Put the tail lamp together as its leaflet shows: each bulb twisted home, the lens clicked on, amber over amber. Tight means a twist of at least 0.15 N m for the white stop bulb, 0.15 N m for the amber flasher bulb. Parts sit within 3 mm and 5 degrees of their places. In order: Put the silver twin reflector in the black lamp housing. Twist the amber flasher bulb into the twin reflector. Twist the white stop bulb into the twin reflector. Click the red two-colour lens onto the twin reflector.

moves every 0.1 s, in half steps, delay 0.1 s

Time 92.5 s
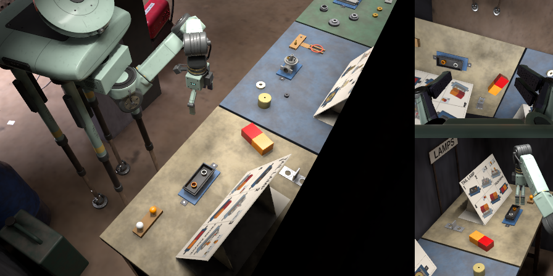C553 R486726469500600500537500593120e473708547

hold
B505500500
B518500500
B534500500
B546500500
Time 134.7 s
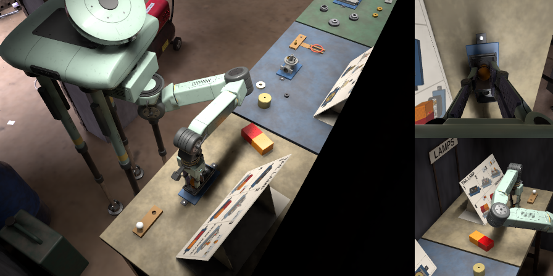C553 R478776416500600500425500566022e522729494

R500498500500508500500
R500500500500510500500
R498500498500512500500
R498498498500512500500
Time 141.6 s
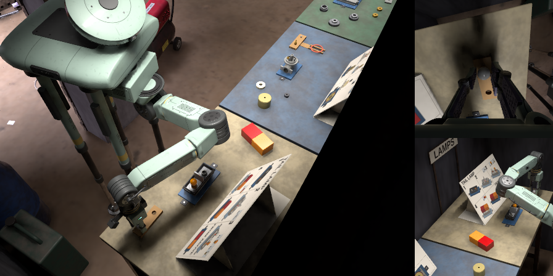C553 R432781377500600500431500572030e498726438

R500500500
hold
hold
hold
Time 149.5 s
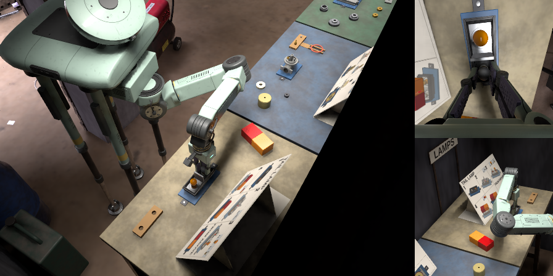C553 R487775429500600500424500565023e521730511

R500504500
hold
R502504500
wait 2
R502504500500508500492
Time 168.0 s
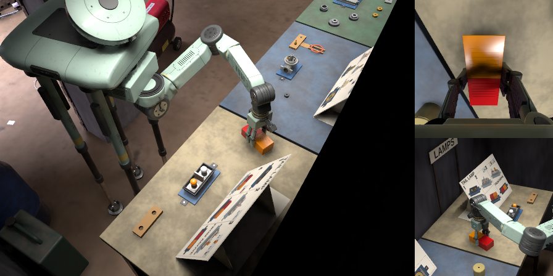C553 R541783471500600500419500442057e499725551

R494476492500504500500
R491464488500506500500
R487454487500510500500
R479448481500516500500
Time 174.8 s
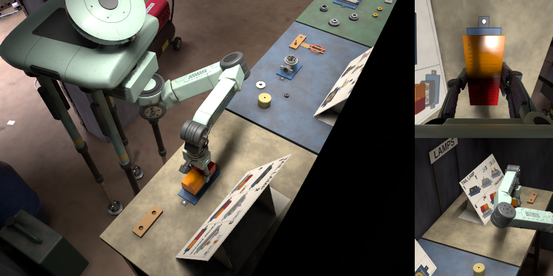C553 R483774423500600500419500558057e518722505

hold
R500504500
hold
R500504500
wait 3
R500504500
R500506500
hold
R500508500
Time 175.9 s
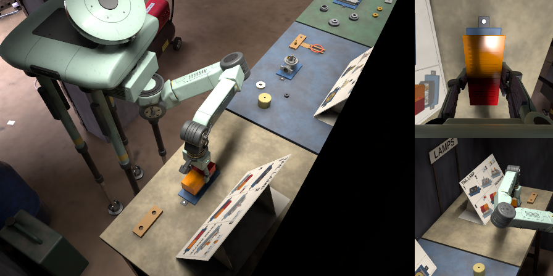C553 R483775423500600500419500558057e519722505

hold
hold
hold
R500510500
R500512500
hold
R500514502
hold
hold
R500516500
hold
hold
R500518500
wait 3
R500516500
R500512500
R500508500
R500504500
R500500500
R500498500
R500496500
R500494500
hold
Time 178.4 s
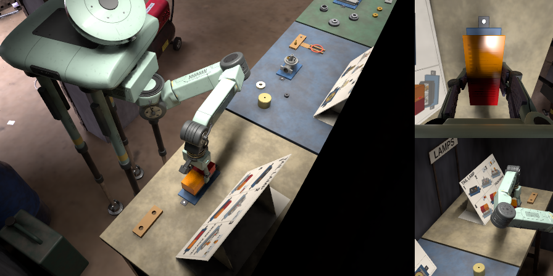C553 R483775423500600500419500558057e519722505

hold
R500492500
hold
R500496500
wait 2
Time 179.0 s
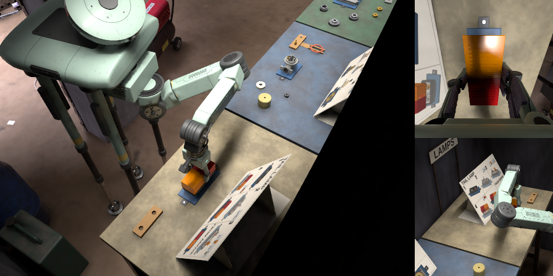C553 R483774423500600500419500558057e518721505

hold
R500496498
R500492498
R500490500
R500490500
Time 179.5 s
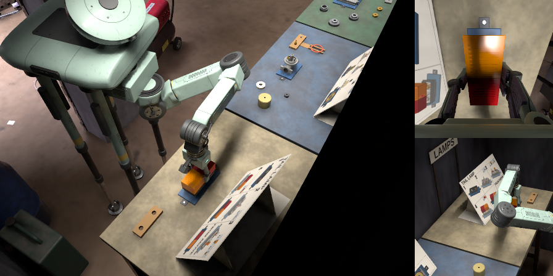C553 R483773422500600500419500558057e518721505

R502490500
R502490500
R500492500
hold
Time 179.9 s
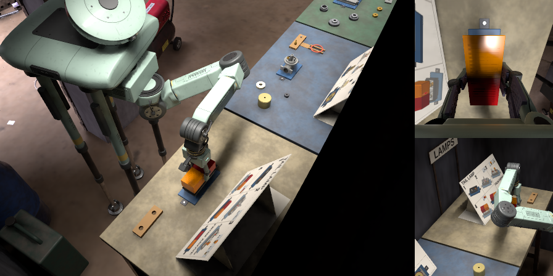C553 R483771422500600500419500558057e518720505

hold
R498504500
R498506502
R500508502
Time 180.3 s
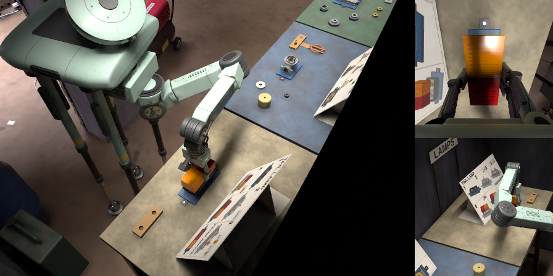C553 R483771422500600500419500558057e518720505

R502508500
R500506500
R500504500
R500504500
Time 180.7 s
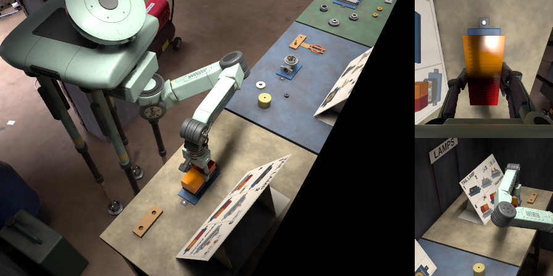C553 R483772423500600500419500558057e518721505

hold
hold
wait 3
R500500502
R500502502500498500500
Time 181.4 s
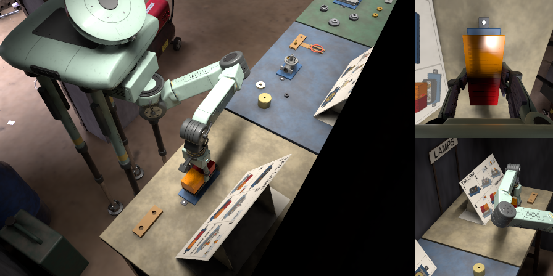C553 R483773423500600500419500558057e518721505

hold
R500504500
hold
R502504500
hold
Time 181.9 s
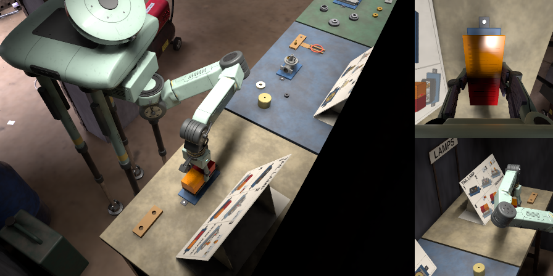C553 R483773423500600500418500557057e518721506

R502506498
hold
hold
R500504500
hold
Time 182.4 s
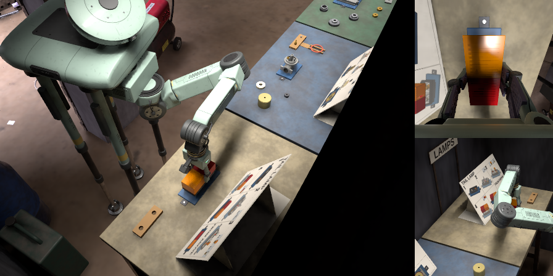C553 R483774423500600500418500558057e518722505

hold
R500502500
hold
R502500502
hold
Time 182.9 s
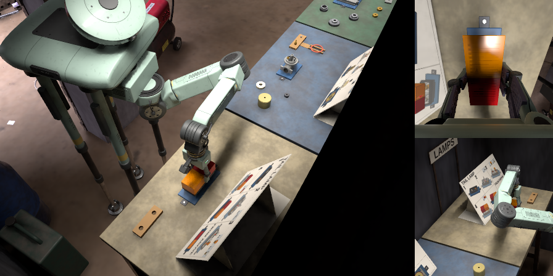C553 R483774423500600500418500558057e518722505

hold
R500500500
R500502500
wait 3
R500502500
R500504500
hold
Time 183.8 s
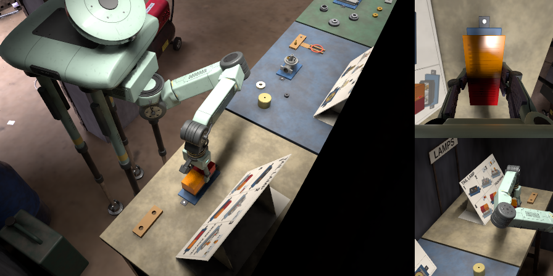C553 R483775423500600500418500558057e518722506

hold
hold
R500502500
hold
hold
R500504500
hold
hold
R502504500
R502506500
hold
hold
hold
R500508500
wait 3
R502510498
R502512498
R502514498
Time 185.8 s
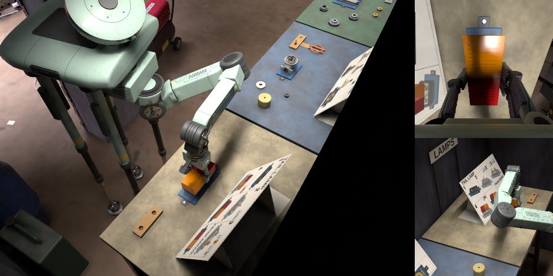C553 R483775423500600500418500558057e519722505

R500516500
hold
R500518500
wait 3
R500520500
R500522500
hold
hold
R500524500
R500526500
R500528500
R502530500
hold
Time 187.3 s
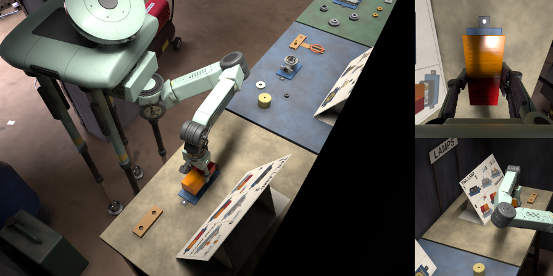C553 R483775423500600500418501557057e519722505

hold
R500530500
R500532500
hold
hold
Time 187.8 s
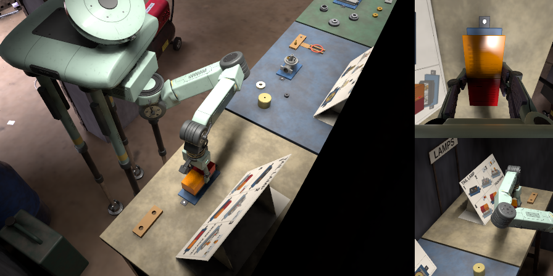C553 R483775423501600499418501557057e519722505

R500530500
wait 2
R500528500
R500524500
R500522500
R500518500
R500514500
R500512500
R500510500
R500508500
hold
R500506498
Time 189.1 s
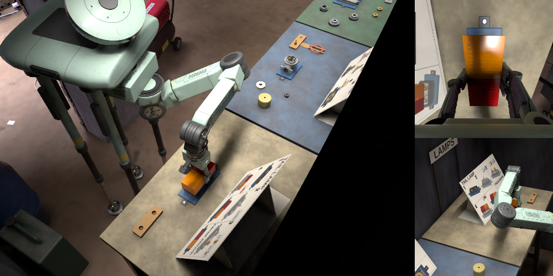C553 R483775423501600499418501557057e518722506

hold
hold
hold
R500504498
hold
hold
R500502498
hold
R500502500
hold
hold
hold
R500500500
hold
hold
hold
hold
R500498500502500502500
hold
hold
hold
hold
hold
R500496500
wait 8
R500498498
R500500500
hold
hold
R500500500502500502528
hold
hold
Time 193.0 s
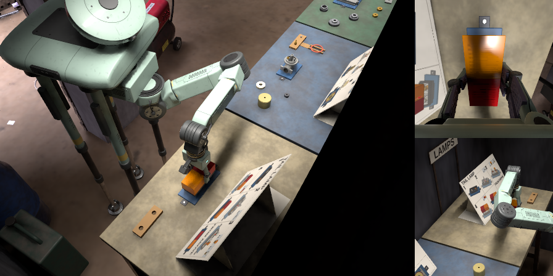C553 R483775423501600499418501557057e518722505

hold
hold
hold
hold
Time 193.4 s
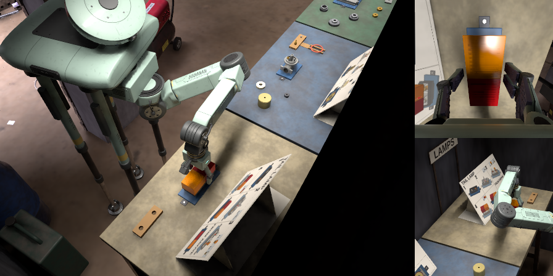C553 R483775423500600500418500557085e519722505

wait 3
R502494500
R502484500
R500474500
R500464502
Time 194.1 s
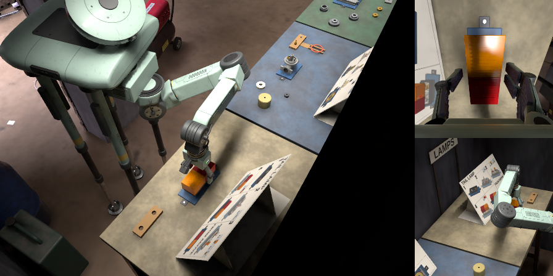C553 R483774423500600500418500557085e518721505

R500452502
R500444504
R505446514
R511450523
